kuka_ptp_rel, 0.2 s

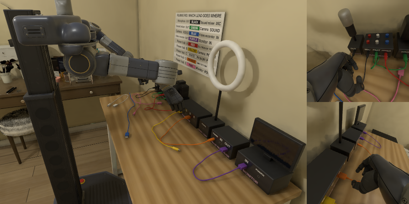R joints 5 79 -105 74 -127 102 -14, 542 -81 93, 35 3 -94, 7 -100 -1, 14, tips 15 27 124, 16 67 126, 7 44 74, -10 40 66, -21 39 60. L joints 77 96 -123 112 -138 42 -71, 447 344 101, 11 -29 -95, -76 -64 11, 9, tips 17 -29 107, 18 -64 108, 6 -44 74, -10 -40 66, -21 -39 59. Torso joints 583. Base. Camera 131 -900 567, 27 87 -43, 96 -29 0

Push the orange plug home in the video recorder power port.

R: PTP_REL {A1 7.68, A2 1.00, A3 -1.00, A4 4.69, A5 -0.42, A6 -1.53, A7 -2.92}
R: GRIP(13.3)
L: PTP_REL {A1 0.04, A2 0.61, A3 0.27, A4 0.25, A5 0.69, A6 -0.04, A7 -0.17}
L: GRIP(9.0)
SET_torso({t1 -3.1})
